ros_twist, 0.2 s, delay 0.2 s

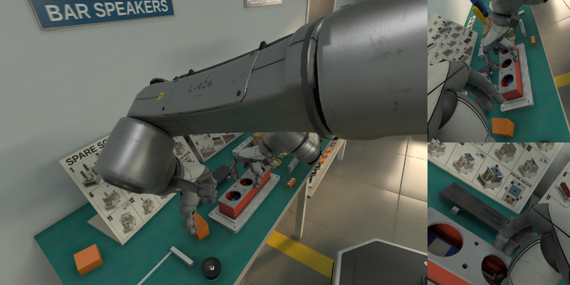R 593 199 72, 6 3 -100, 98 -17 6, 55, tips 13 15 134, 26 86 135, 7 86 135, -11 46 60. L 566 486 218, 0 0 -100, -21 98 0, 66, tips 12 -10 134, 26 -92 135, 7 -92 135, -11 -44 71. Base. Camera 347 744 565, 48 -73 -49, -86 -49 -11

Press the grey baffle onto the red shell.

right_twist: {linear: {x: -0.003, y: -0.002, z: 0.012}, angular: {x: 0.00, y: 0.00, z: 0.00}}
right_gripper: {position: 0.041}
right_thumb: {thumb_x: -0.001, thumb_y: -0.008, thumb_z: -0.002}
right_index: {index_x: 0.000, index_y: 0.000, index_z: 0.000}
right_middle: {middle_x: 0.000, middle_y: 0.000, middle_z: 0.000}
right_ring: {ring_x: 0.000, ring_y: 0.000, ring_z: 0.005}
left_twist: {linear: {x: 0.000, y: 0.000, z: 0.000}, angular: {x: 0.00, y: 0.00, z: 0.00}}
left_gripper: {position: 0.066}
left_thumb: {thumb_x: 0.000, thumb_y: 0.000, thumb_z: 0.000}
left_index: {index_x: 0.000, index_y: 0.000, index_z: 0.000}
left_middle: {middle_x: 0.000, middle_y: 0.000, middle_z: 0.000}
left_ring: {ring_x: 0.000, ring_y: 0.000, ring_z: 0.000}
cmd_vel: {linear: {x: 0.000, y: 0.000}, angular: {z: 0.00}}
